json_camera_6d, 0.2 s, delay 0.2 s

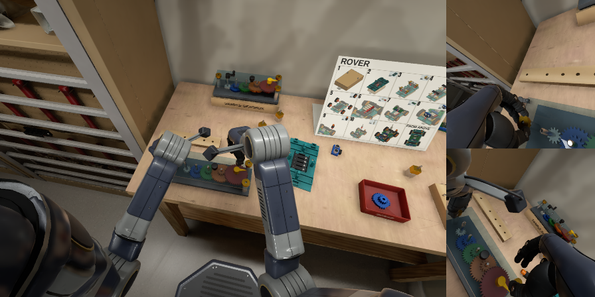R 40 22 619, 0 57 82, -22 -80 56, 29, tips 15 25 124, 24 69 125, 6 69 125, -10 40 66, -21 39 60. L -168 37 709, 0 58 82, 57 67 -47, 11, tips 15 -34 123, 24 -61 125, 5 -60 124, -9 -40 60, -21 -40 55. Base. Head 12 55. Camera 685, 0 -57 -82
{"right": {"position": [0.040, 0.022, 0.619], "rotation": [-0.975, 0.183, -0.128, -0.224, -0.799, 0.558], "gripper": 0.029, "thumb": [0.015, 0.025, 0.124], "index": [0.024, 0.069, 0.125], "middle": [0.006, 0.069, 0.125], "ring": [-0.010, 0.040, 0.066], "little": [-0.021, 0.039, 0.060]}, "left": {"position": [-0.168, 0.037, 0.709], "rotation": [0.821, -0.466, 0.331, 0.571, 0.670, -0.475], "gripper": 0.011, "thumb": [0.015, -0.034, 0.123], "index": [0.024, -0.061, 0.125], "middle": [0.005, -0.060, 0.124], "ring": [-0.009, -0.040, 0.060], "little": [-0.021, -0.040, 0.055]}, "base": [0.000, 0.000, 0.000], "head": [0.209, 0.961]}

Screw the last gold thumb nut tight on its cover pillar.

{"right": {"position": [0.040, 0.021, 0.620], "rotation": [-0.975, 0.183, -0.128, -0.224, -0.799, 0.558], "gripper": 0.029, "thumb": [0.015, 0.024, 0.124], "index": [0.023, 0.069, 0.125], "middle": [0.006, 0.069, 0.125], "ring": [-0.010, 0.040, 0.066], "little": [-0.022, 0.039, 0.060]}, "left": {"position": [-0.167, 0.037, 0.711], "rotation": [0.999, 0.040, -0.024, -0.047, 0.818, -0.573], "gripper": 0.001, "thumb": [0.016, -0.043, 0.121], "index": [0.023, -0.056, 0.124], "middle": [0.006, -0.056, 0.123], "ring": [-0.010, -0.041, 0.057], "little": [-0.021, -0.041, 0.052]}, "base": [0.000, 0.000, 0.000], "head": [0.208, 0.959]}
